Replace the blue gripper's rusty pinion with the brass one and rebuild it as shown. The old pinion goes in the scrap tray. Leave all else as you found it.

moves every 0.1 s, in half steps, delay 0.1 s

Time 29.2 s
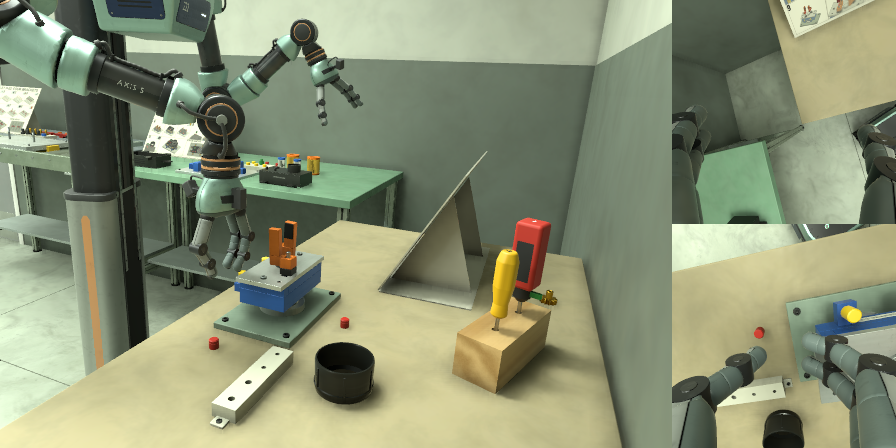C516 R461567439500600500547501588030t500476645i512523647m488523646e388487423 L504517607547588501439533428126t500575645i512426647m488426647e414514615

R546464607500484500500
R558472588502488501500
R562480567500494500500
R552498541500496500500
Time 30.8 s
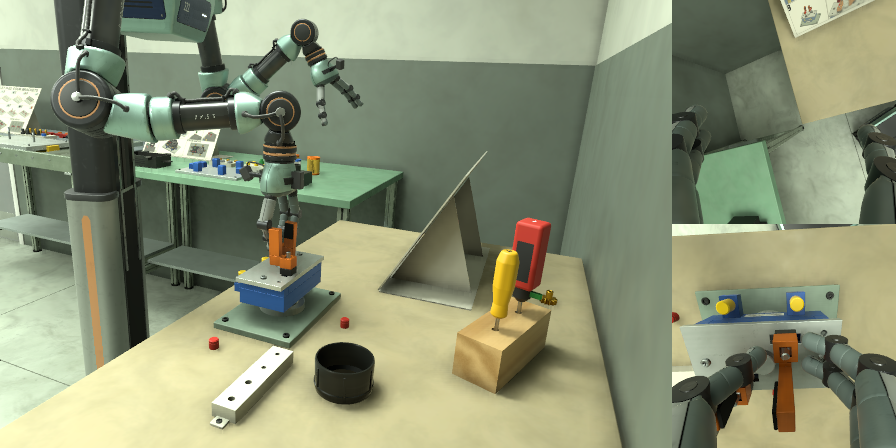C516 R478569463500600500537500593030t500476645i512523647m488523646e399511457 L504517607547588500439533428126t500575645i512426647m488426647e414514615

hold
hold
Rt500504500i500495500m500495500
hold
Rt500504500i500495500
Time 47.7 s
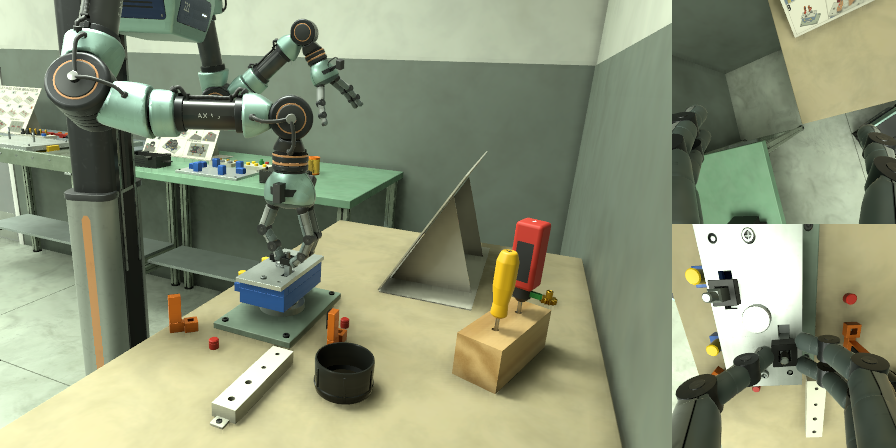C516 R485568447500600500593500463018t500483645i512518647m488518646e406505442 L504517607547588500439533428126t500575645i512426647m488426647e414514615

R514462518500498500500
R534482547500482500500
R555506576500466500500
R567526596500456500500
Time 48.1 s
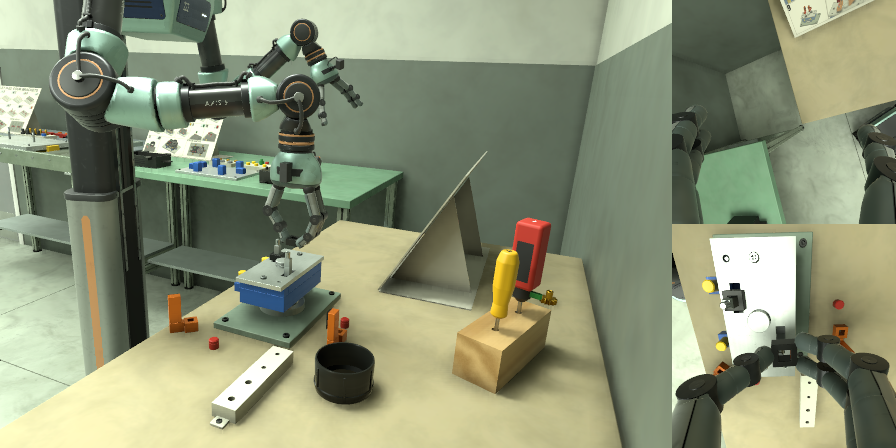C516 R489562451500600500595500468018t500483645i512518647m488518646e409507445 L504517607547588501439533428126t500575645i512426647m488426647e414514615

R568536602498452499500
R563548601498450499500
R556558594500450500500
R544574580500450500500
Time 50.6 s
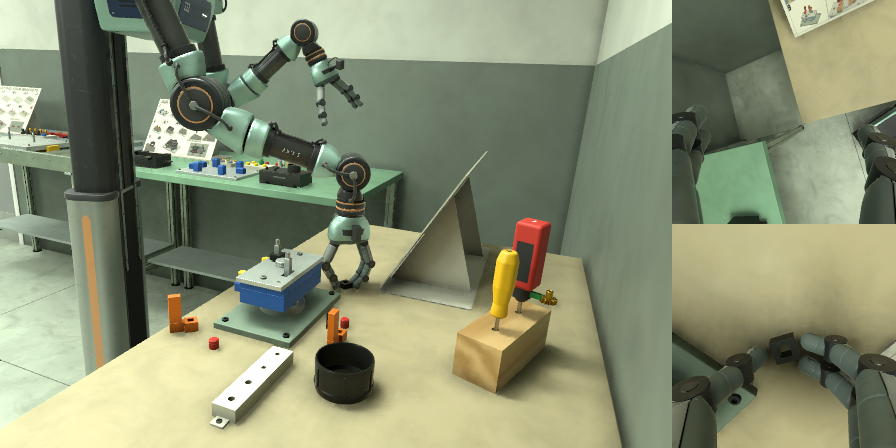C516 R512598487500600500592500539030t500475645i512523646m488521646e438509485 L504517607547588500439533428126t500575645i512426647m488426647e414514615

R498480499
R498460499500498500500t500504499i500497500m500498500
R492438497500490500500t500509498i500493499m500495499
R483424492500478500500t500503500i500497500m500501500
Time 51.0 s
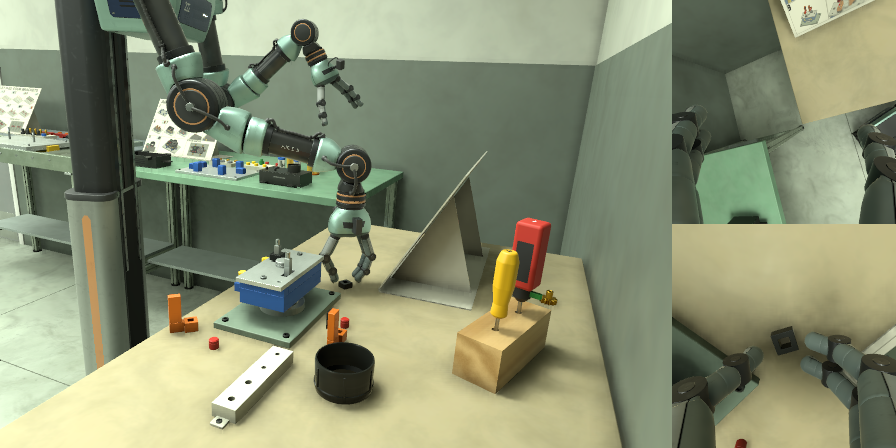C516 R512592487500600500592500540032t500475645i512525647m488522646e436510485 L504517607547588500439533428126t500575645i512426647m488426647e414514615

R465412480500464500500
R446408468500454500500t500497501
R431414456500448500500
R420426447499446502500
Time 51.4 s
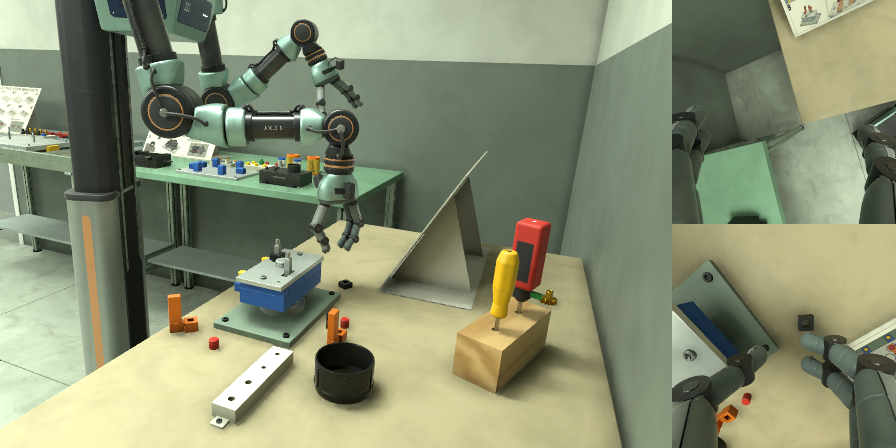C516 R504573482501600500577499564029t500477645i512523647m488523646e425513482 L504517607547588500439533428126t500575645i512426647m488426647e414514615

R413442439499446502500
R416458439500450503500
R425480444500458503500
R436498452500466503500
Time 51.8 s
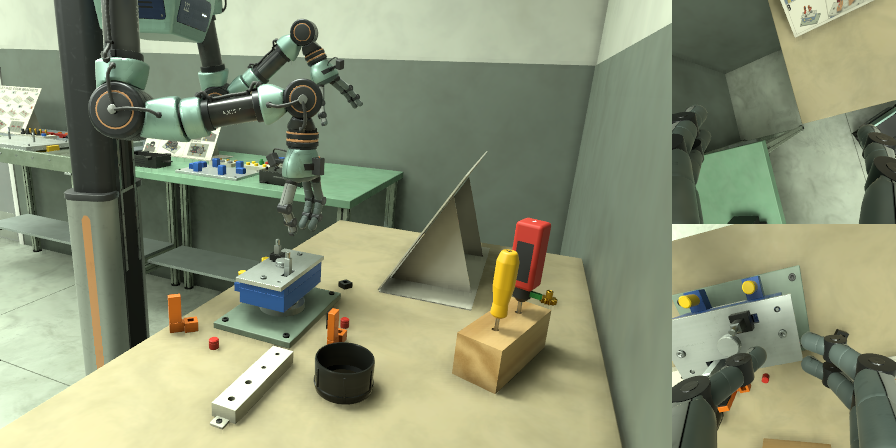C516 R486562470500600500548500588030t500476645i512523647m488523646e409514468 L504517607547588500439533428126t500575645i512426647m488426647e414514615

R458516469500480500500
R478524483500494500500
R492516494
R496506499
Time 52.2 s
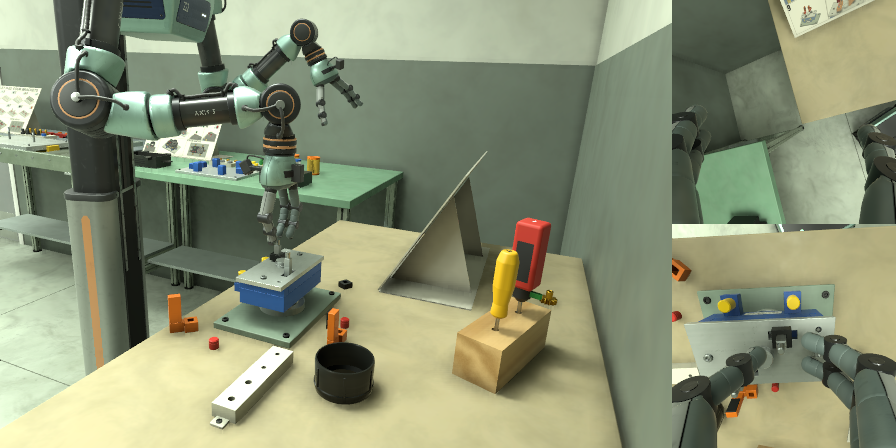C516 R478566464500600500537500593030t500476645i512523647m488523646e399511457 L504517607547588500439533428126t500575645i512426647m488426647e414514615

hold
R497498500
R497500500
R497510500500498500500
R496522499
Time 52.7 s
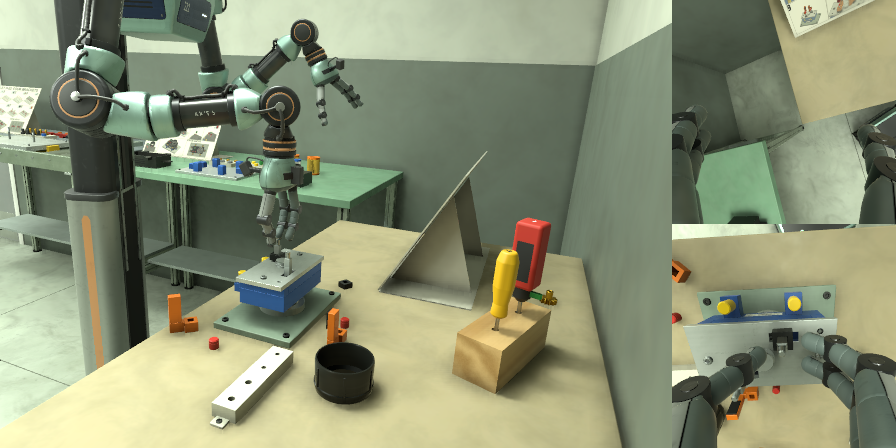C516 R478566464500600500537500593030t500476645i512523647m488523646e399511457 L504517607547588500439533428126t500575645i512426647m488426647e414514615

R497524498
R497524498
R497520500
R497518500
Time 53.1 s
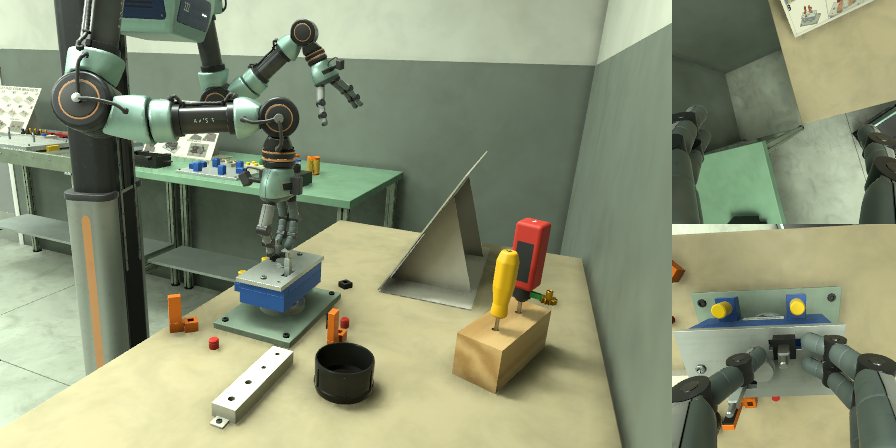C516 R478572463500600500537500593030t500476645i512523647m488523646e399511458 L504517607547588500439533428126t500575645i512426647m488426647e414514615

R499510502
hold
hold
hold
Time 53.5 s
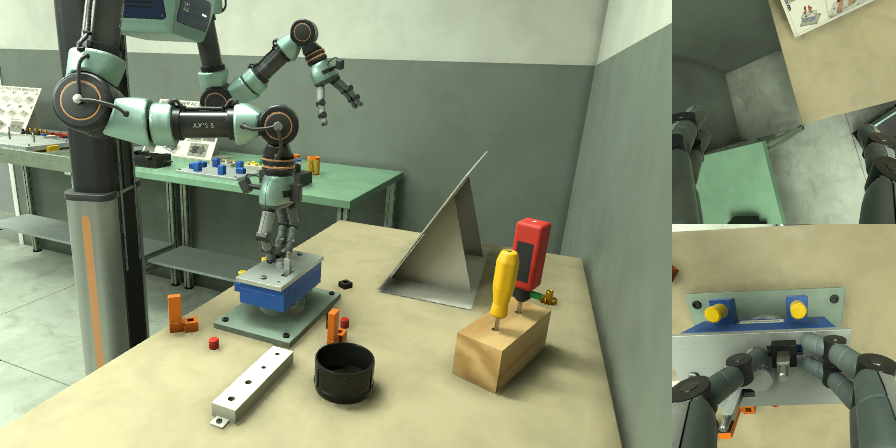C516 R478574464500600500537500593030t500476645i512522647m488523646e399512459 L504517607547588500439533428126t500575645i512426647m488426647e414514615

Rt500505500i500495500m500496500
hold
Rt500505500i500495500m500495500
Rt500505500i500495500m500495500
Rt500502500i500495500m500496500
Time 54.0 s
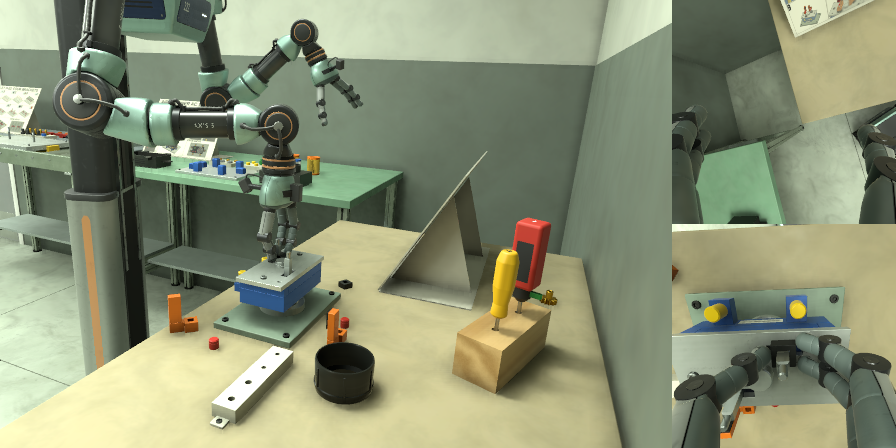C516 R478574464500600500537500593021t500480646i512518647m488519646e399512459 L504517607547588500439533428126t500575645i512426647m488426647e414514615

Rt500499500i500499500m500495500
Rt500503499i500498499m500499499
Rt500507497i500496498m500497498
Rt500511496i500494498m500496498
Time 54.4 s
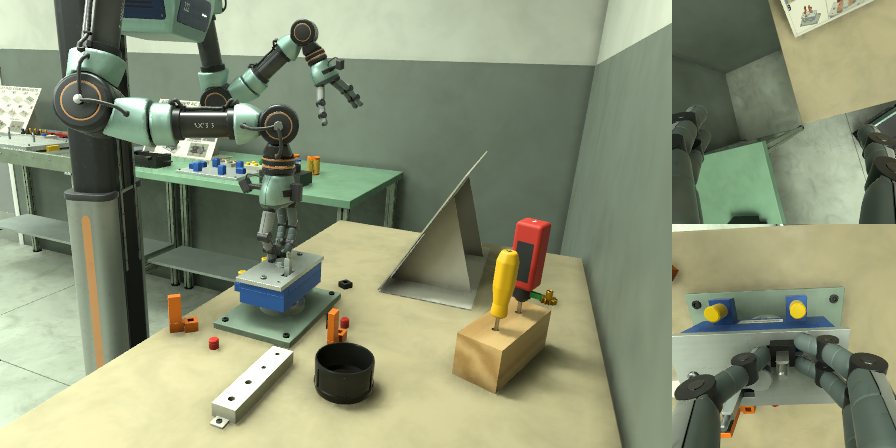C516 R478574464500600500537500593020t500480646i512517647m488517647e399512459 L504517607547588500439533428126t500575645i512426647m488426647e414514615

Rm500495498
hold
Ri500493498m500494498
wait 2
R497480500
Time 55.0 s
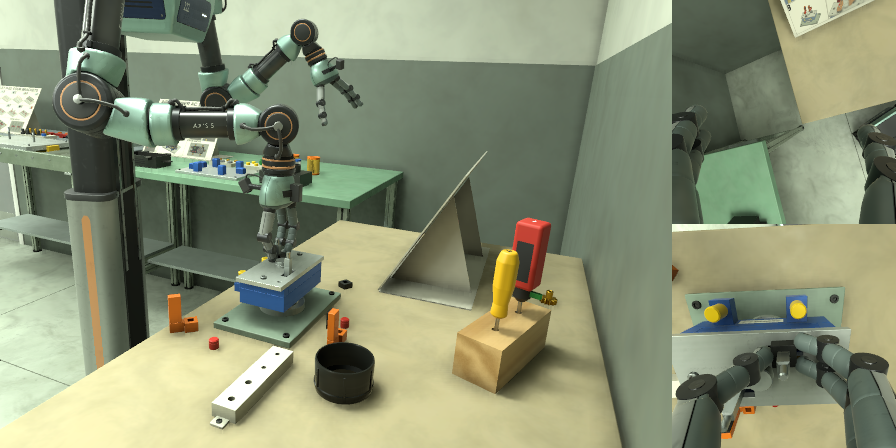C516 R478574464500600500537500593018t500482645i512517646m488517646e399512459 L504517607547588500439533428126t500575645i512426647m488426647e414514615

R497462500
R498454499
R500456500
R512460497500504500500
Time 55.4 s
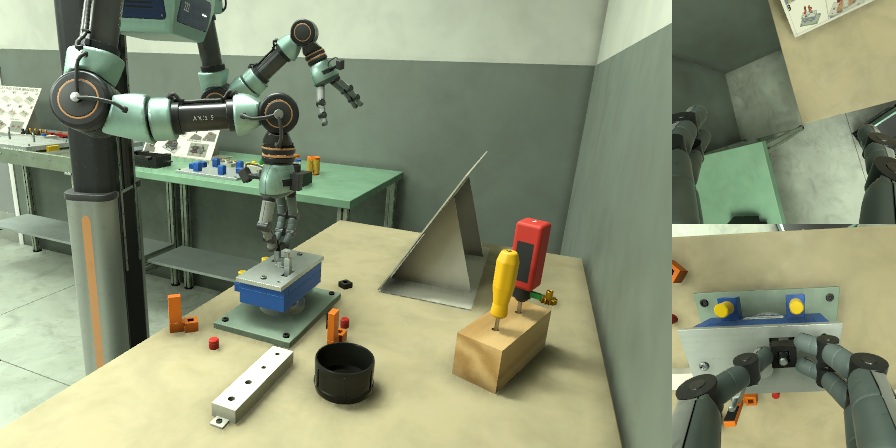C516 R478568464500600500537500593018t500482645i512517647m488517646e399511457 L504517607547588500439533428126t500575645i512426647m488426647e414514615

R528470494500510500500
R561498487500526500500
R590530482500544500500
R610552482500554500500
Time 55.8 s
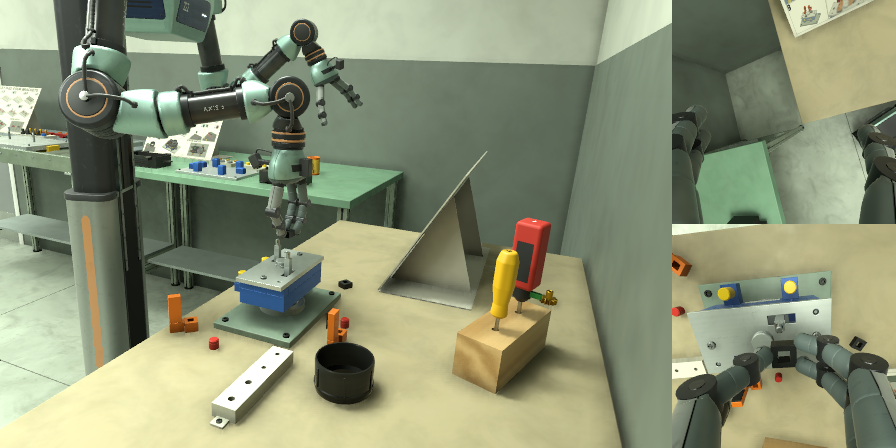C516 R485563462500600500545500589018t500482645i512517647m488517646e406511456 L504517607547588500439533428126t500575645i512426647m488426647e414514615

R610564487500558500500
R591570490498554499500
R577574492498550499500
R555574495500544497500
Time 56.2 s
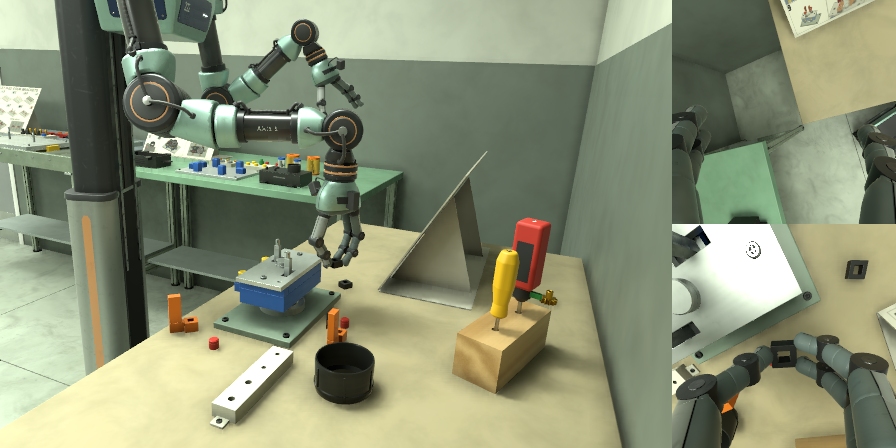C516 R508577459499600500577501564018t500482645i512517647m488517646e429510463 L505517607547588500439533428126t500575645i512426647m488426647e414514615

R534572499498538496500
R516560500497526498500
R504542501500512497500
R497530500
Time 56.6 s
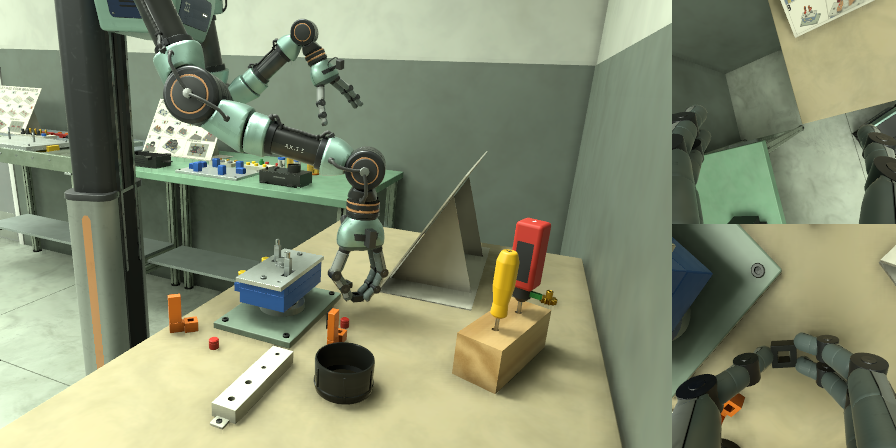C516 R517592458499600500591501541018t500482645i512517647m488517646e443506467 L504517607547588500439533428126t500575645i512426647m488426647e414514615

R497524500
R497516500
hold
hold
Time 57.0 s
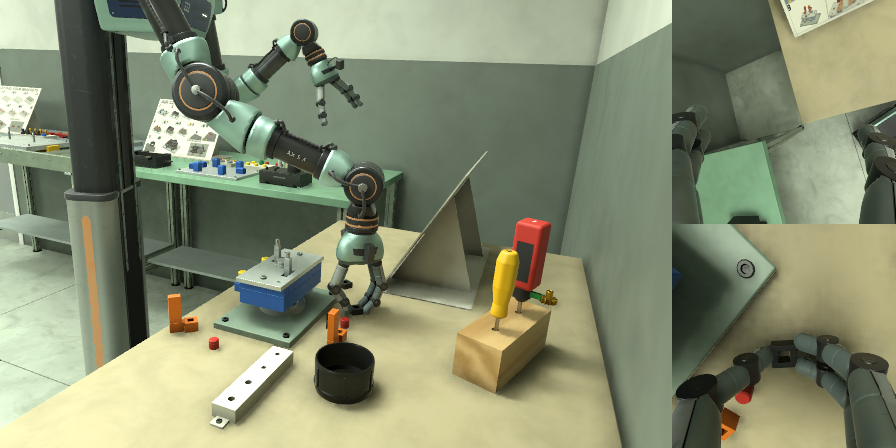C516 R517597458500600500592500539018t500482645i512517646m488517646e445505468 L504517607547588500439533428126t500575645i512426647m488426647e414514615

hold
hold
hold
R497500498
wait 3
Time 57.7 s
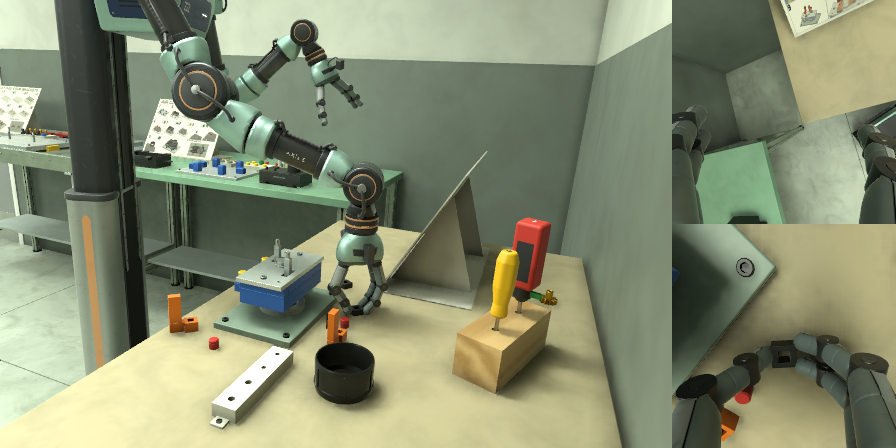C516 R517598458500600500592500540018t500482645i512517646m488517646e445505468 L504517607547588500439533428126t500575645i512426647m488426647e414514615

Rt500505498i500495498m500496499
Rt500501500i500499500m500499500
Rt500499500i500501500m500501500
Rt500498500i500503500m500503500
Rt500496500i500504500m500504500
R497500500t500494500i500507500m500506500
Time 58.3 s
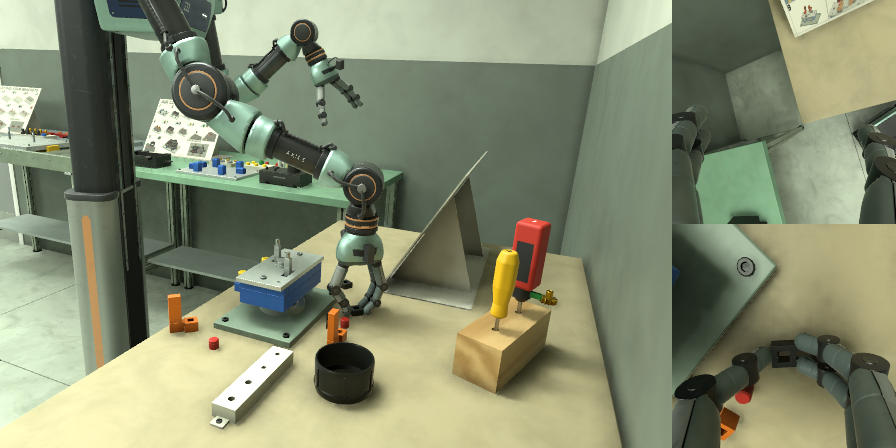C516 R517598458500600500592500540020t500481645i512518646m488518646e445505468 L504517607547588500439533428126t500575645i512426647m488426647e414514615

Rt500484500i500517500m500516500
Rt500478500i500522500m500522500
Rt500479499i500522499m500522499
Rt500490500i500517499m500517499
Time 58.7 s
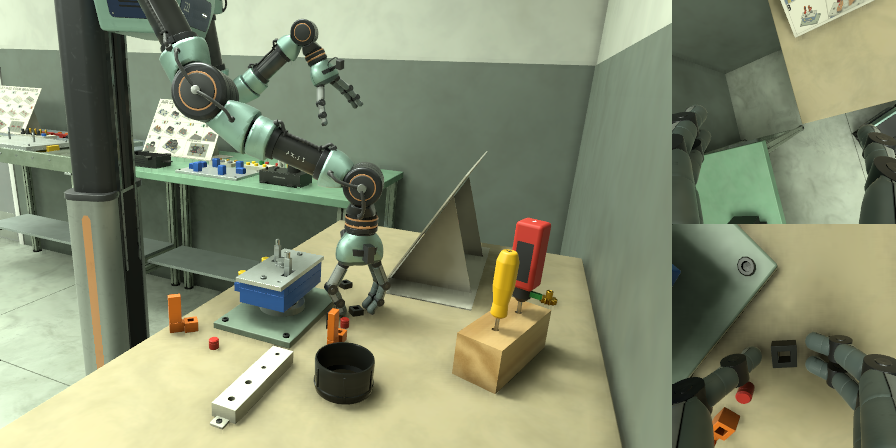C516 R516598458500600500592500540046t500468645i512530646m488530646e445505468 L504517607547588500439533428126t500575645i512426647m488426647e414514615

Rt500501500i500511499m500511499
Rt500505501i500505500m500505500
Rt500501500i500505500m500505500
Rt500503500i500496501m500495501
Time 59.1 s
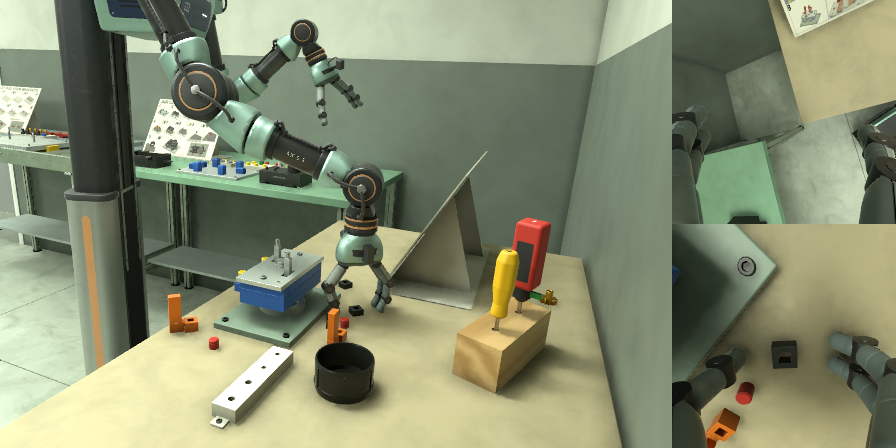C516 R516598458500600500592500540071t500460645i512548645m488548645e445505468 L504517607547588500439533428126t500575645i512426647m488426647e414514615

Ri500494501m500494501
hold
Ri500494501m500494501
Ri500495500m500495500
Ri500495500m500495500
Ri500499500m500499500
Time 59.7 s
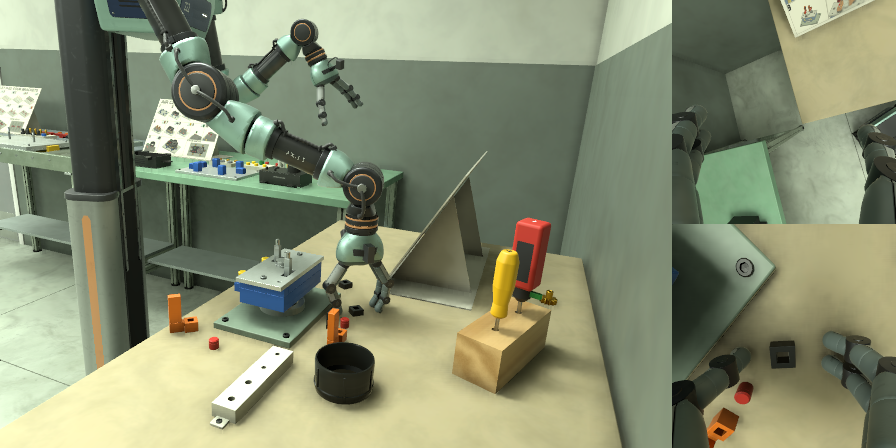C516 R517598458500600500592500540061t500462645i512540646m488540646e445505468 L504517607547588500439533428126t500575645i512426647m488426647e414514615

Rt500505500i500497500m500497500
Rt500508499i500495500m500495500
R497494500t500510499i500493500m500493500
R497474500t500497500i500498500m500497500
R496450492499504502500
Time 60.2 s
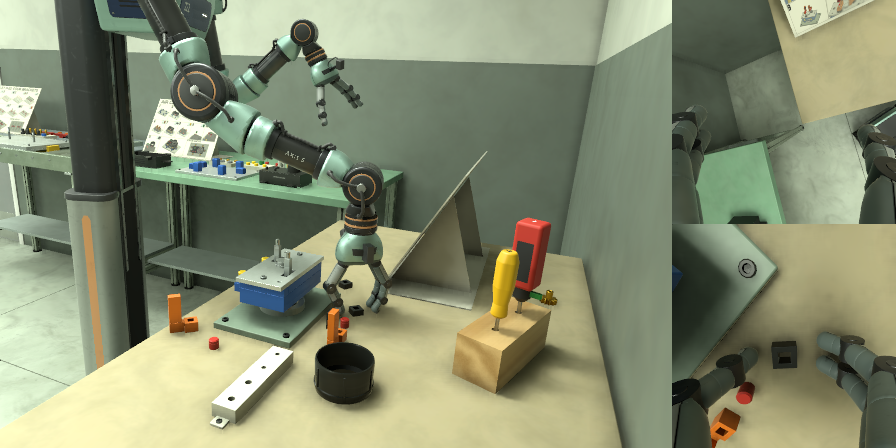C516 R516596458500600500592500540048t500470644i512535646m488535646e444505467 L504517607547588500439533428126t500575645i512426647m488426647e414514615

R486430476496518499500m500502500
R478420457492534497500
R465416437490550497500
R459412419488560499500
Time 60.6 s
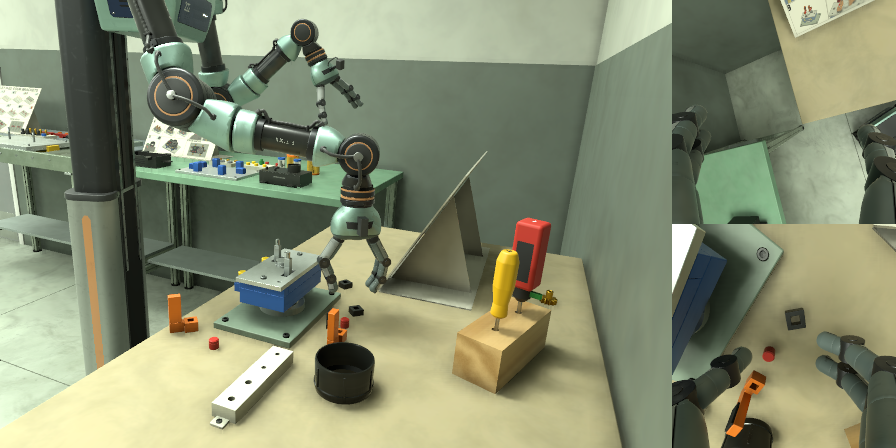C516 R512579449501600495599500517056t500463645i512536646m488536646e433508460 L504517607547588500439533428126t500575645i512426647m488426647e414514615

R457414413487564500500
R456414410486564502500
R455418411486564505500
R455418411488564506500
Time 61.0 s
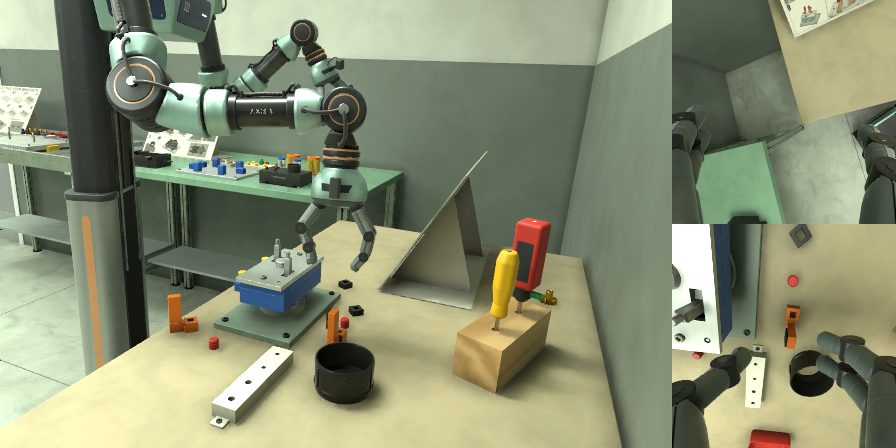C516 R504564432497599486597500476057t500463645i512536646m488536646e427506448 L504517607547588500439533428126t500575645i512426647m488426647e414514615

R455416411488564506500
R455414411488564509500
R456416417490562510500
R459416419491556508500
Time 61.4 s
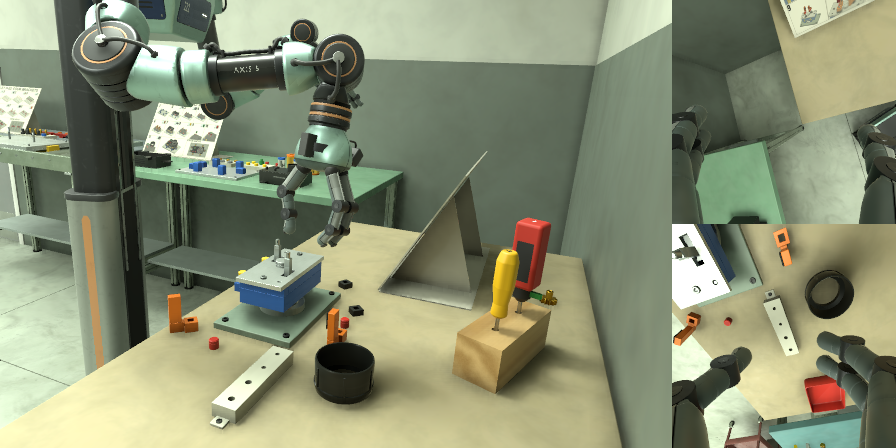C516 R494546413484597482576500435057t500463645i512536646m488536646e424495431 L504517607547588500439533428126t500575645i512426647m488426647e414514615

R463426433495534506500
R470438448498514503500
R477454464
R486468479500502500500
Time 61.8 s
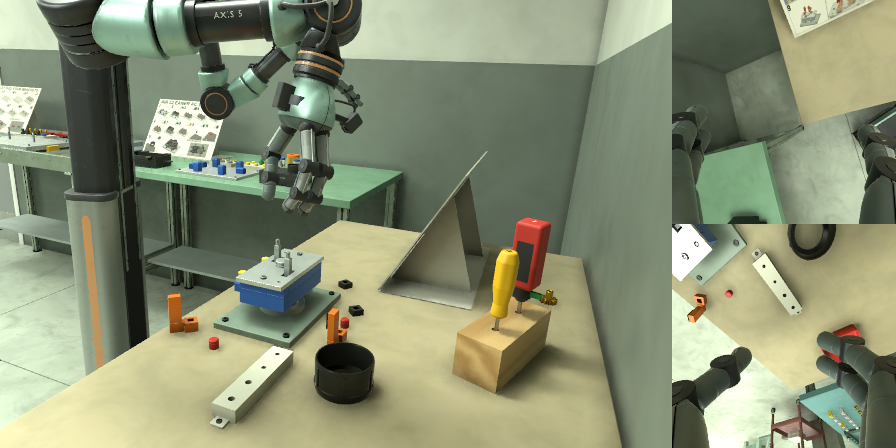C516 R487531399477596483559500420057t500463645i512536646m488536646e422481417 L504517607547588500439533428126t500575645i512426647m488426647e414514615

R492484491
hold
hold
hold
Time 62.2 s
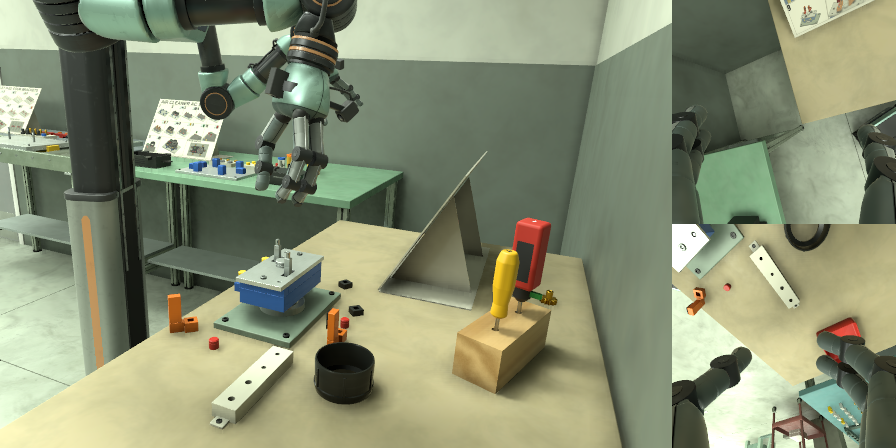C516 R486529397477596483559500419057t500463645i512536646m488536646e420476414 L504517607547588500439533428126t500575645i512426647m488426647e414514615

hold
hold
R496496505
hold
hold
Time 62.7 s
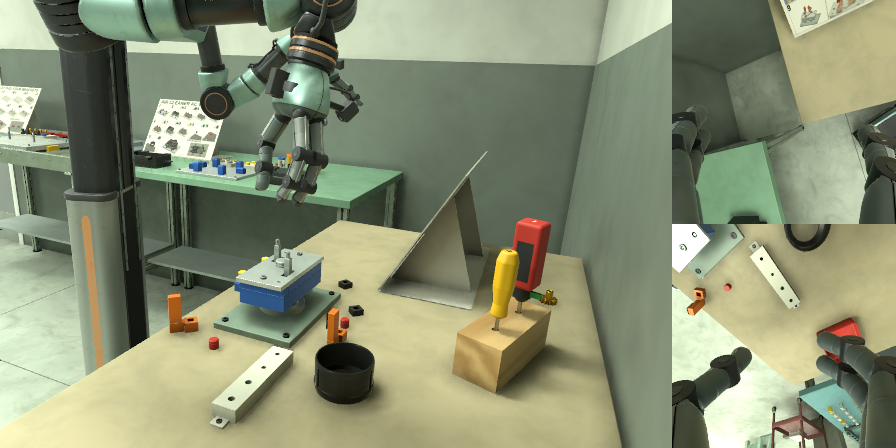C516 R486529397477596483559500419057t500463645i512536646m488536646e420476414 L504517607547588500439533428126t500575645i512426647m488426647e414514615

hold
B501498504
B502494514
B504489527
B506484540
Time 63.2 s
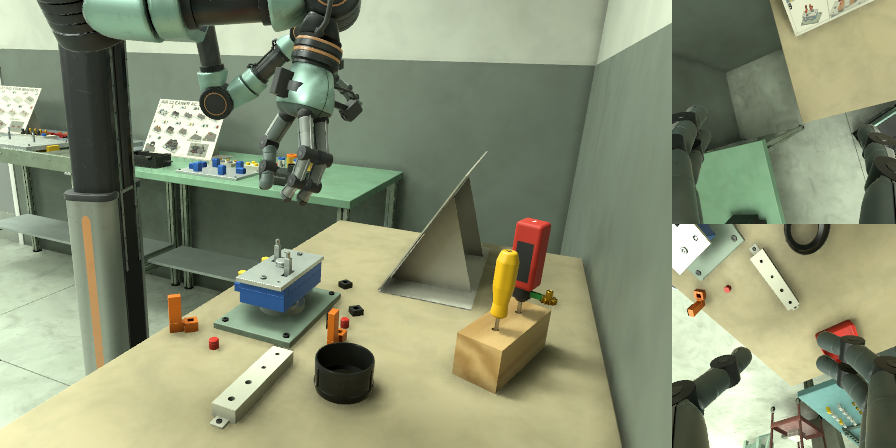C516 R489528398477596483560500420057t500463645i512536646m488536646e423476413 L503517608547588501440533427126t500575645i512426647m488426647e413514614

B508479550
B510475560
B511473567
B513470574
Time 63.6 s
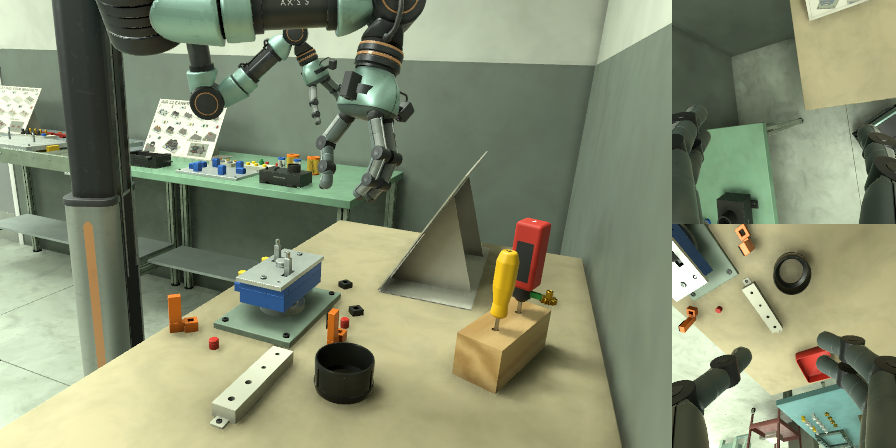C516 R512529406480596480571500430057t500463645i512536646m488536646e444477411 L496517615546588508451533419126t500575645i512426647m488426647e406514609

B513470575
B513470576
B512471574
B512471572
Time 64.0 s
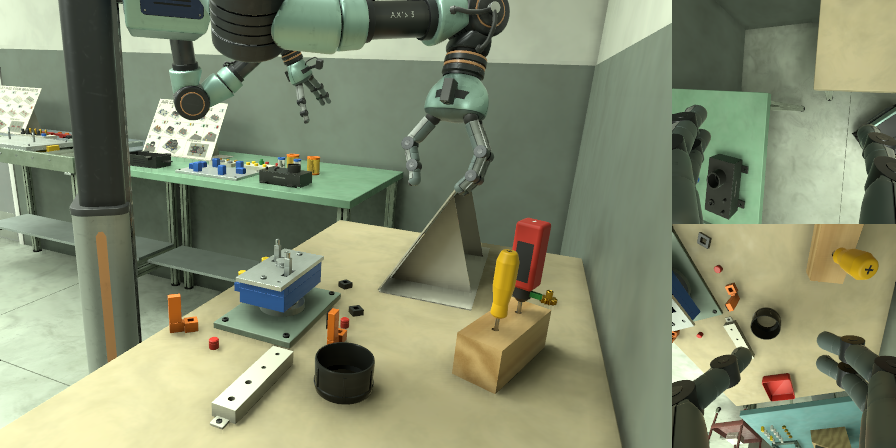C516 R549529426485596476586500450057t500463645i512536646m488536646e486477416 L482517625543588519473533410126t500575645i512426647m488426647e395514595

B511473566
B509477557
B508481548
B506485536
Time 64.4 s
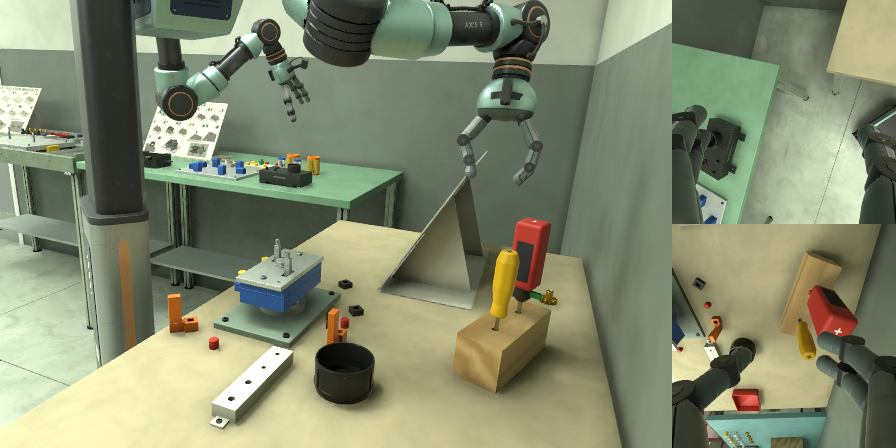C516 R570529445490596473594500465057t500463645i512536646m488536646e506477423 L470517630539588526488533406126t500575645i512426647m488426647e390514587

B503491523
B501496510
hold
hold
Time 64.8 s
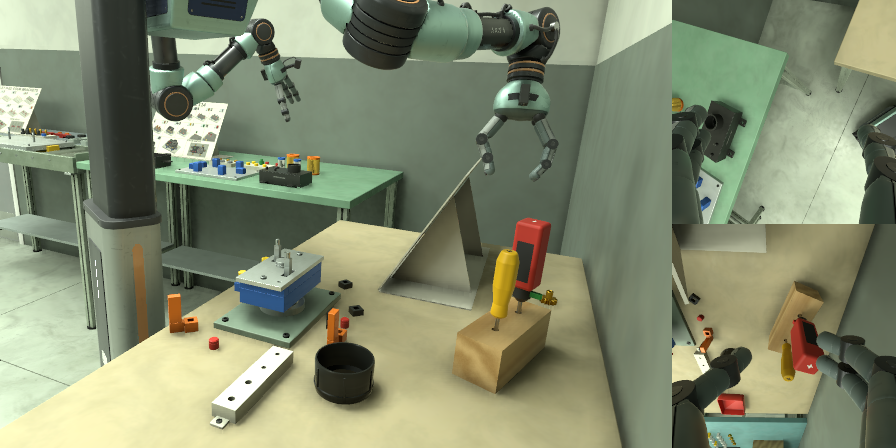C516 R579529455492596473596500472057t500463645i512536646m488536646e517476427 L465517631537588529495533406126t500575645i512426647m488426647e388514583

hold
hold
hold
hold
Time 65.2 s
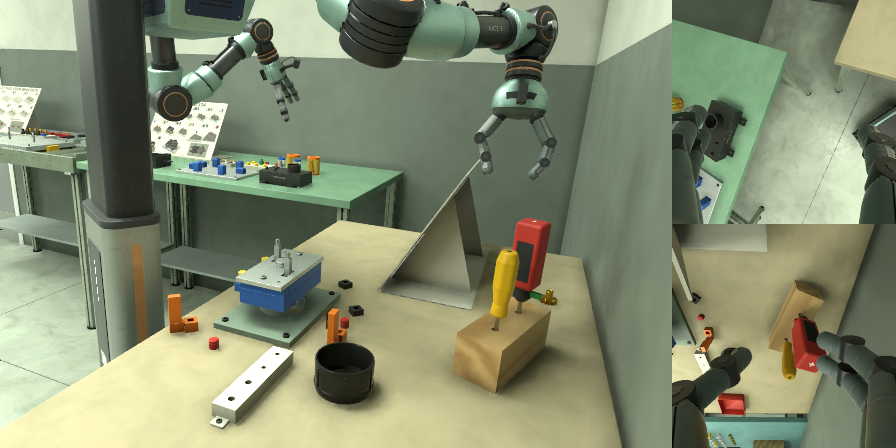C516 R579529455492596473596500472057t500463645i512536646m488536646e517477428 L465517631537588529495533406126t500575645i512426647m488426647e389514583

hold
hold
R500506477497512500500
R507518452494526501500
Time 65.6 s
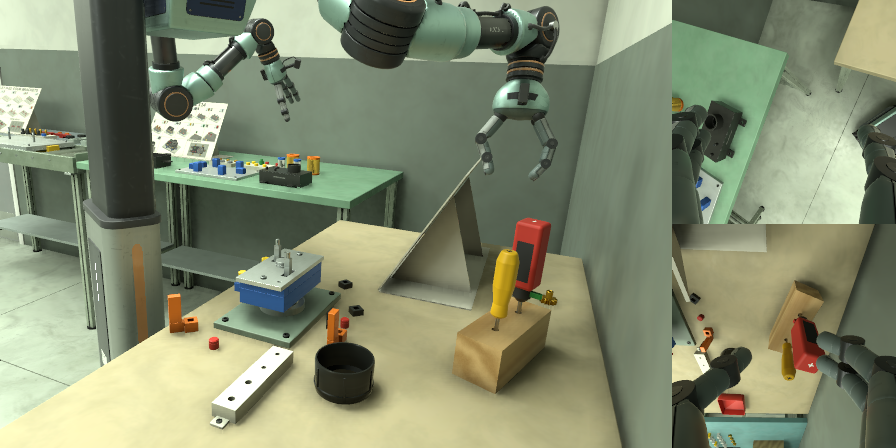C516 R579529455492596473596500472057t500463645i512536646m488536646e517476427 L465517631537588529495533406126t500575645i512426647m488426647e389514583

R512526433493538502500
R514530424492546504500
R510528432491544505500
R504524442492538504500
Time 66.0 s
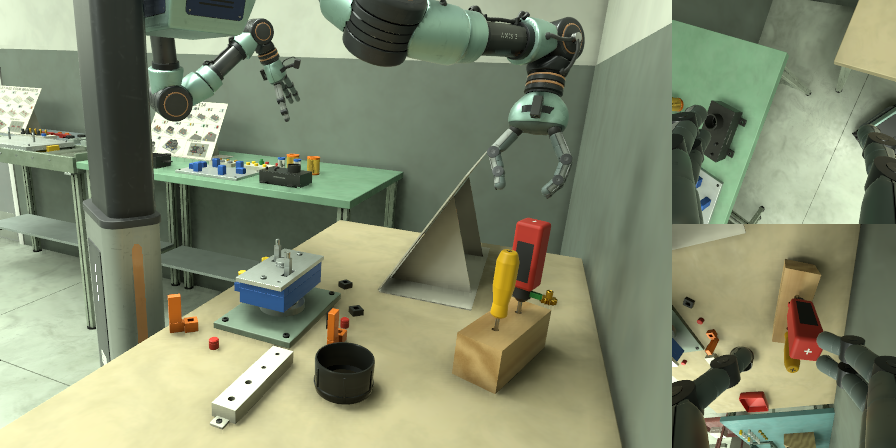C516 R581534442482594472586500448057t500463645i512536646m488536646e518476428 L465517631537588529495533406126t500575645i512426647m488426647e389514583

R501516460496522502500
R500508474497508500500
R497504488
hold
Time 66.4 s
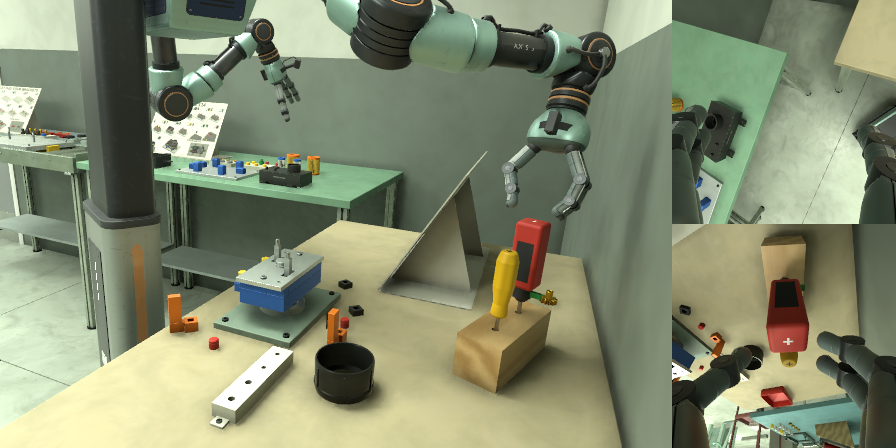C516 R583539432474593472574501433057t500463645i512536646m488536646e520476431 L465517631537588529495533406126t500575645i512426647m488426647e389514583

hold
hold
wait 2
R497496500
R499496502
